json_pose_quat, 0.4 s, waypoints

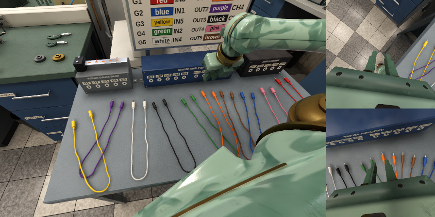R 380 -424 116, 33 -13 -94, -37 -93 0, 23. L 466 316 152, 33 0 -94, 1 -100 0, 23. Base. Head -35 53. Camera 140 -42 472, 49 -34 -80, -57 -82 0
{"right": {"position": [0.380, -0.424, 0.116], "rotation": [0.031, 0.967, -0.185, 0.175], "gripper": 0.023}, "left": {"position": [0.466, 0.316, 0.152], "rotation": [0.002, -0.985, -0.002, -0.170], "gripper": 0.023}, "base": [0.000, 0.000, 0.000], "head": [-0.604, 0.929]}

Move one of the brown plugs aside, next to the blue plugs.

{"right": {"position": [0.297, -0.521, 0.077], "rotation": [0.061, 0.921, -0.349, 0.164]}}
